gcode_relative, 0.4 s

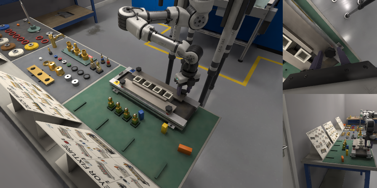R 517 129 99, 0 0 -100, -85 52 0, 46. Base. Camera 1120 324 715, -54 -42 -73, -61 79 0

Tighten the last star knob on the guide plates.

G91 G1 X0.0 Y0.0 Z0.0 A-0.1 B0.0 C-0.1 S2.3
